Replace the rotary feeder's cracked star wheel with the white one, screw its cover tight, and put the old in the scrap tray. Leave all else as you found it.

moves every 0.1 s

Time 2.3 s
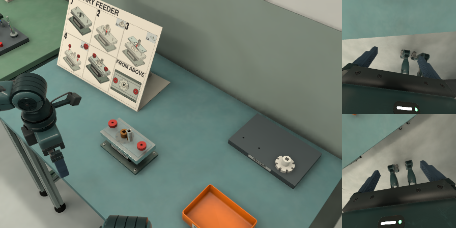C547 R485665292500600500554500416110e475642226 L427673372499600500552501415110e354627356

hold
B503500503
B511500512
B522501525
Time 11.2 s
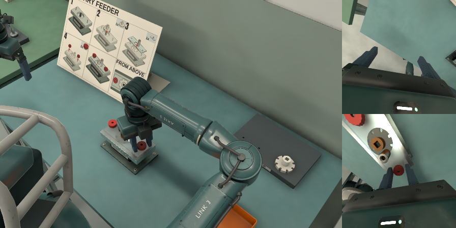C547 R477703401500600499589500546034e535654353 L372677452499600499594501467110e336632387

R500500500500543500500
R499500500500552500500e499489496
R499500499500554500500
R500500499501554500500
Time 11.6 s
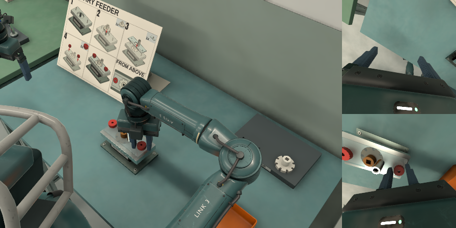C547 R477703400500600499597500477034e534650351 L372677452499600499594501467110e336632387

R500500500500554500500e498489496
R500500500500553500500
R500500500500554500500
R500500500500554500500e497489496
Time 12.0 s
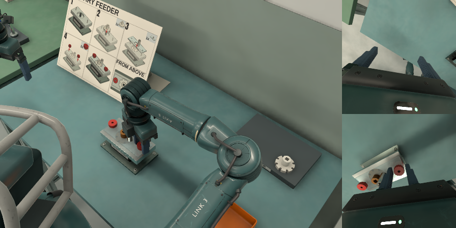C547 R478703399500600500550500413034e533646350 L372677452499600499594501467110e336632387

R500499500500554500500
R500500500500554500500
R500500500500554500500e495487495
R500500500500553500500
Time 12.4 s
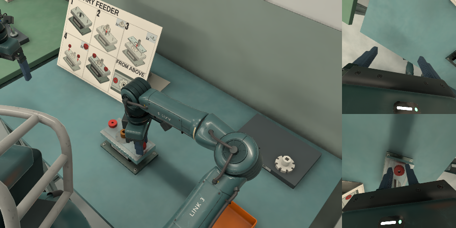C547 R477703398500600500481500402034e531640348 L372677452499600499594501467110e336632387

R500499500500554500500
R500500500500554500500
R500500501500554499500e491484495
R500500500500554499500
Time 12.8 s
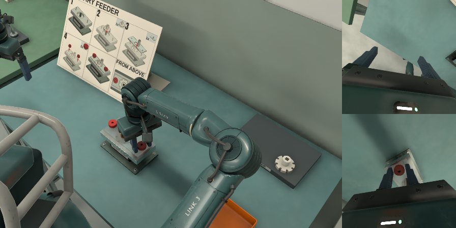C547 R476703398500600500411500454034e528635346 L372677452499600499594501467110e336632387

R500499500501554500500
R500500500500554500500
R500500500500554500500e488484494
R500500500500554500500
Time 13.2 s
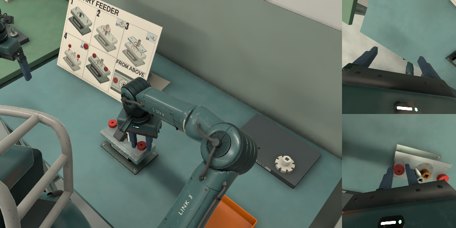C547 R475703399500600500403500524034e524628344 L372677452499600499594501467110e336632387

R500500500500553500500
R500500500500554500500
R500499500500554500500
R500499500500554500500e490491496
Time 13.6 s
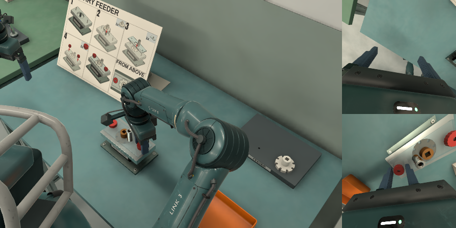C547 R475703400500600500460500592034e518622341 L372677452499600499594501467110e336632387

R500500500500553500500e497498499
R500500500500554500500
R500500500500550500500
R500500500500531500500
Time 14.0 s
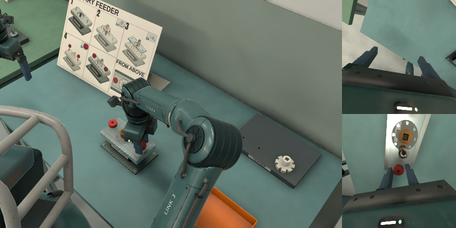C547 R476702400500600500537500593034e514619340 L372677452499600499594501467110e336632387

hold
R500500500
R500500500500500500487
hold
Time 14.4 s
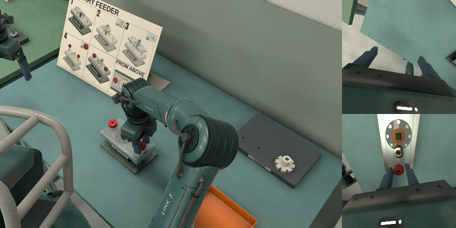C547 R476703400500600500546500589033e513618340 L372677452499600499594501467110e336632387

R500500500
hold
hold
hold
R500500500500478500500
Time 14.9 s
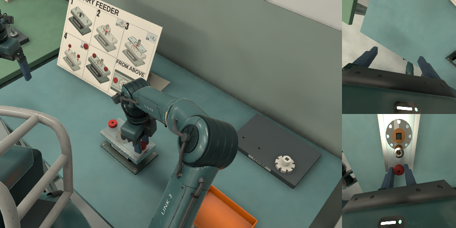C547 R476703400500600500546500589027e513618340 L372677452499600499594501467110e336632387

R500500500500456500500
R500500500500448500500
R500500500500448500500
R500500500500448500500
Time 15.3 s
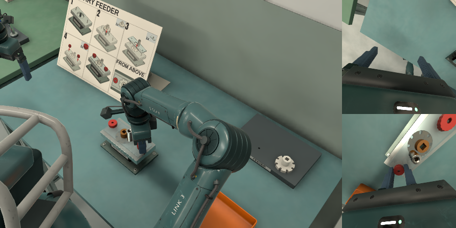C547 R475703400500600500467500594027e520624342 L372677452499600499594501467110e336632387

R500500500500447500500
R500500500500448500500
R500500500500447500500
R500500500500448500500
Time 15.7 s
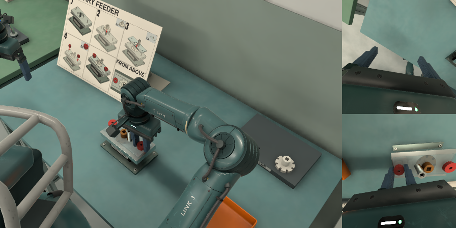C547 R475702399500600500410500543027e526631345 L372677452499600499594501467110e336632387

R500500500500448500500e508512505
R500500500500448500500
R500500500500448500500
R501500500500448500500
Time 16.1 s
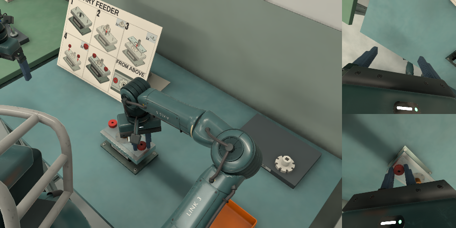C547 R476702398500600500406500466027e530637347 L372677452499600499594501467110e336632387

R501500500500448500500e505512504
R501500500500447500500
R501500500500448500500
R501500500500448500500e503510504
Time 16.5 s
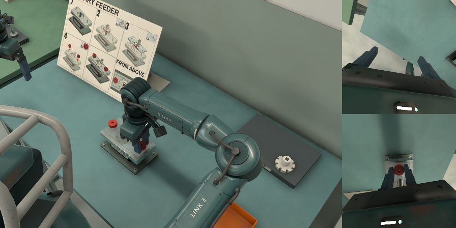C547 R477702398500600500449500414027e532643349 L372677452499600499594501467110e336632387

R501500500500448500500
R501500500500448500500
R501500500500448500500
R501500500500448500500e502508503
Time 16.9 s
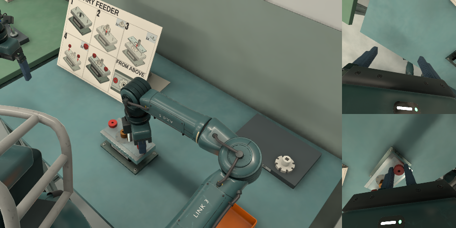C547 R477702399500600500534500406027e534648350 L372677452499600499594501467110e336632387

R501500500500448500500
R501500500500448500500
R501500500500448500500
R501500500500448500500e501507502
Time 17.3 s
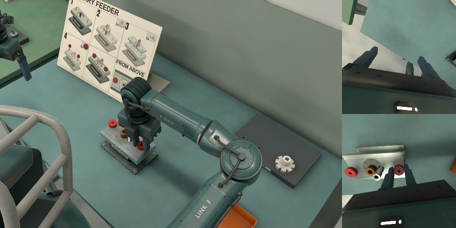C547 R478702400500600500591500458027e535652352 L372677452499600499594501467110e336632387

R501500500500448500500
R501500500500448500500
R501500500500451500515
R501500500500469500507
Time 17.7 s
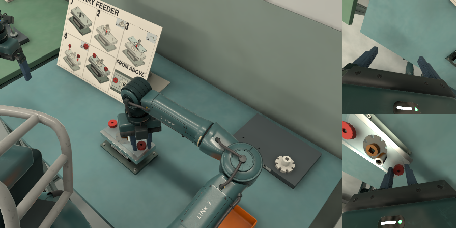C547 R477702400500600500597500524030e535656353 L372677452499600499594501467110e336632387

hold
R499500500
R499500500500504500500
R499500500500522500500e499493498
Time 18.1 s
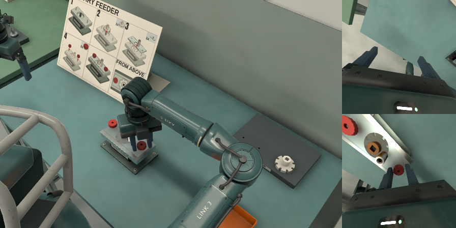C547 R477702400500600500596500527034e535656353 L372677452499600499594501467110e336632387

R500500500500543500500
R500500500500553500500
R500500500500553500500
R500500500500554500500e498489497
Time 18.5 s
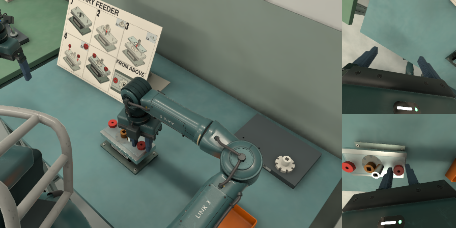C547 R478702400500600500588500452034e535653352 L372677452499600499594501467110e336632387

R500500500500554500500
R500499500500554500500
R500500500500554500500e497489496
R500500500500554500500
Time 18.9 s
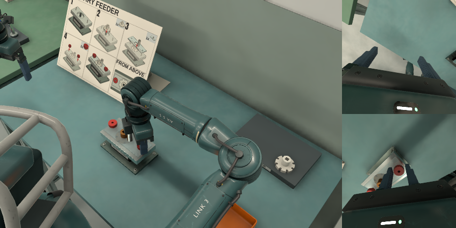C547 R478702399500600500525500403034e534648350 L372677452499600499594501467110e336632387

R500500500500554500500
R500500500500554500500
R500500500500553500500e496487496
R500500500500554500500
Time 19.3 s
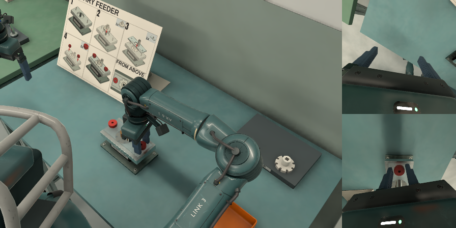C547 R477702398500600500447500415034e532643349 L372677452499600499594501467110e336632387

R500499500500554500500
R500500500500553500500
R500500500500554499500e493485495
R499500500500554500500
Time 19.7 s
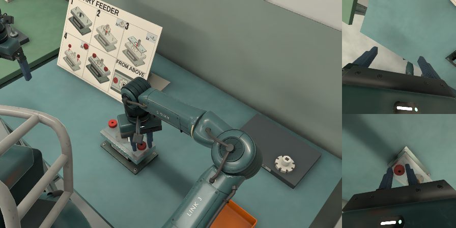C547 R476702398500600500402500480034e530638347 L372677452499600499594501467110e336632387

R500500500500554500500
R501500500500554500500
R500500500500554499500e489484494
R500500500500554499500
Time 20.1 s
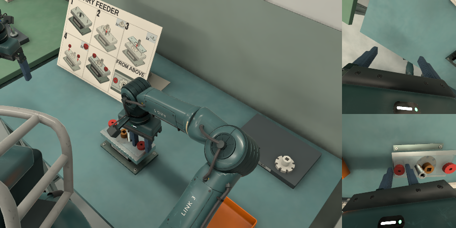C547 R475702399501600500418501557034e527632345 L372677452499600499594501467110e336632387

R500500500500554500500
R500500500500554500500
R500500500500553500500e486483494
R500499500500553500500
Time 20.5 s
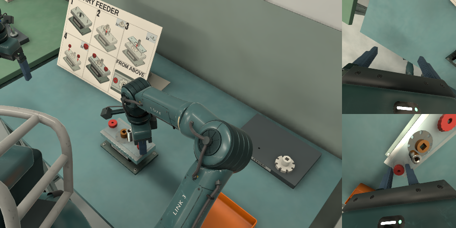C547 R476702400500600500486500599034e521625343 L372677452499600499594501467110e336632387

R500499500500554500500
R500500500500554500500
R500500500500550500500
R500500500500532500500
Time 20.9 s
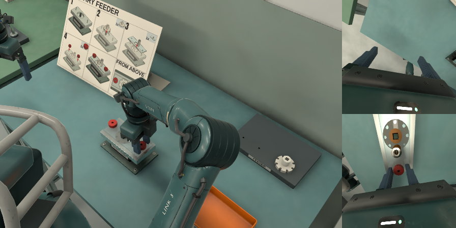C547 R476702400500600500552500585034e514619340 L372677452499600499594501467110e336632387

hold
hold
R500500500500500500487
hold
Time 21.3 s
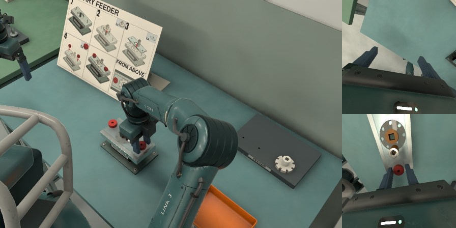C547 R476702400500600500561500580029e513618340 L372677452499600499594501467110e336632387

hold
hold
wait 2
R500500500500477500500
R500500500500455500500
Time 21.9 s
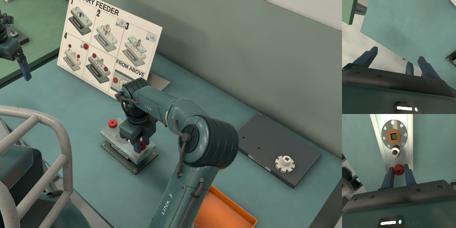C547 R476702400500600500549500587027e515619340 L372677452499600499594501467110e336632387

R500500500500447500500
R500500500500446500500
R500500500500446500500
R500500500500446500500
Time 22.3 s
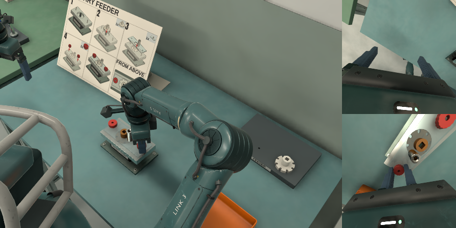C547 R475702400500600500481500598027e522626343 L372677452499600499594501467110e336632387

R500500500500446500500e511513505
R500500500500446500500
R500500500500447500500
R500500500500446500500
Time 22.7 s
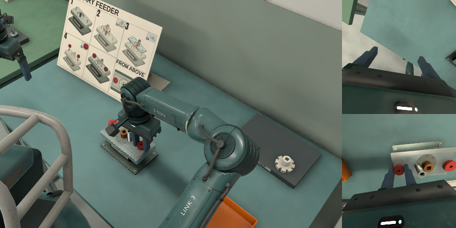C547 R475702399501600500411500545027e527632345 L372677452499600499594501467110e336632387

R500500500500446500500e507513505
R500500500500446500500
R500500500500446500500
R500500500500447500500
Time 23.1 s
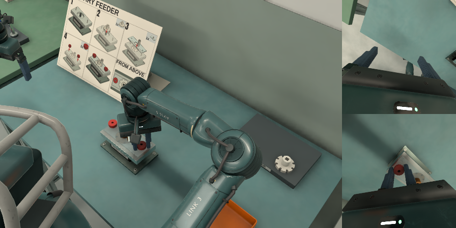C547 R476702398500600500403500475027e530638347 L372677452499600499594501467110e336632387

R501500500500447500500e505510503
R501500500500446500500
R501500500500446500500
R501500500500446500500
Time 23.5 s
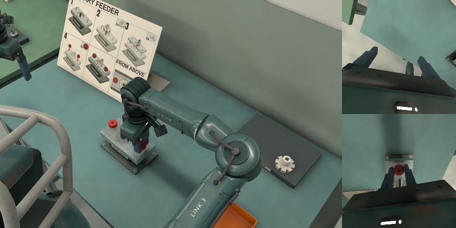C547 R477702398500600500451500413027e533644349 L372677452499600499594501467110e336632387

R501500500500447500500e503510503
R501500500500447500500
R501500500500446500500
R501500500500446500500
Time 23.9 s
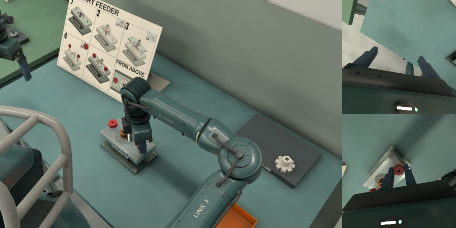C547 R477702399500600500539500408027e534649351 L372677452499600499594501467110e336632387

R501500500500446500500e501508503
R501500501500446500500
R501500501500446500500
R501500501500447500500
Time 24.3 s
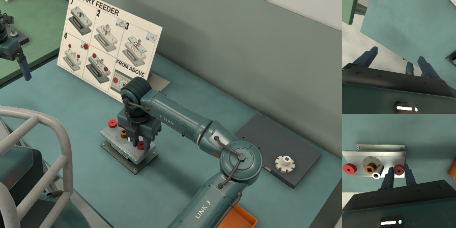C547 R477702400499600500594500465027e535653352 L372677452499600499594501467110e336632387

R501500501500446500500e501506502
R501500501500449500514
R500500501500469500507
R500500500500489500500
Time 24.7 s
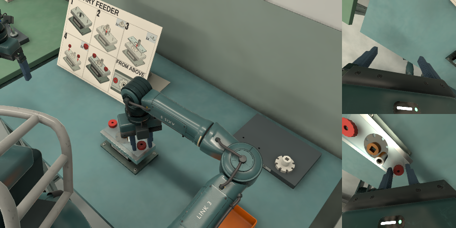C547 R477702400500600499595501531036e535656353 L372677452499600499594501467110e336632387

hold
R500500500500503500500
R500500500500522500500
R500500500500543500500
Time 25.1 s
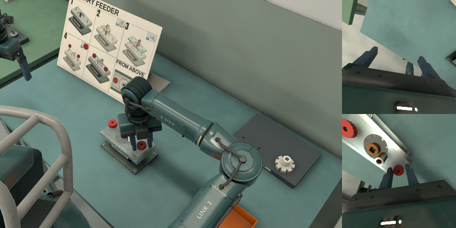C547 R477702400500600500598500519034e535655353 L372677452499600499594501467110e336632387

R500500500500553500500e499490497
R500500500500554500500
R500500500500554500500
R499500499500553500500
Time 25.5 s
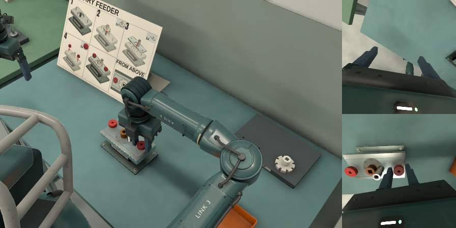C547 R478702400500600500582500442034e535652352 L372677452499600499594501467110e336632387

R500500499500554500500e497488496
R500500500500555500500
R500500500500554500500
R500500500500554500500
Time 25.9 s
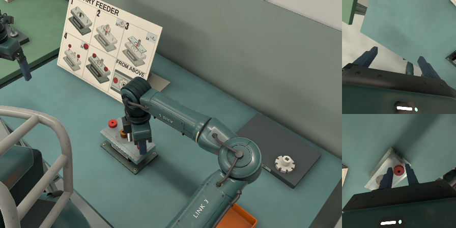C547 R478702398500600500515500401034e534647350 L372677452499600499594501467110e336632387

R500500500500554500500e496487496
R500500501500554500500
R500499500500554500500
R500500500500554500500
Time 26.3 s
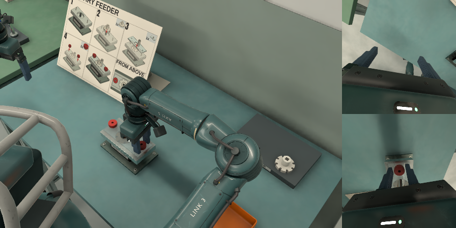C547 R477702398500600500438500421034e532642349 L372677452499600499594501467110e336632387

R500500500500554500500e494486495
R500500500500553500500
R500499500500554500500
R500500500500554499500
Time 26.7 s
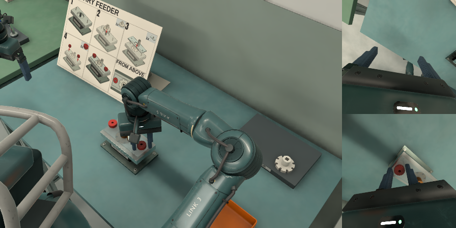C547 R476702398500600500400500491034e530637347 L372677452499600499594501467110e336632387

R500500500500554499500e491485495
R499500500500554500500
R500500500500554500500
R500500500500554500500
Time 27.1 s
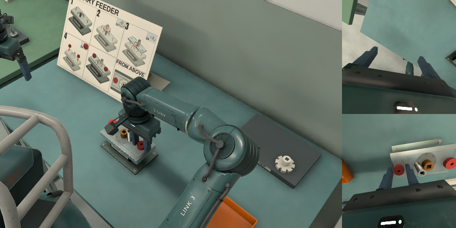C547 R475702399500600499425501566034e526631345 L372677452499600499594501467110e336632387

R500499500500554500500e488483494
R500500500500553500500
R500500500500553500500
R500500500500553500500
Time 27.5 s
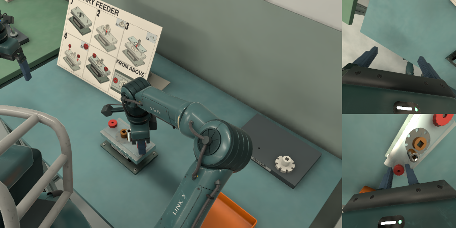C547 R476702400500600500496500600034e521624342 L372677452499600499594501467110e336632387

R500499500500554499500
R500500499500550500500
R500500500500531500500
R500500500500511500500
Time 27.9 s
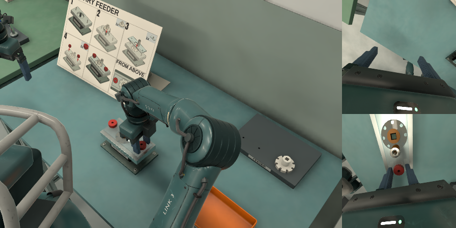C547 R476702400500600500559500581034e514619340 L372677452499600499594501467110e336632387

hold
R500500500500500500487
hold
hold
hold
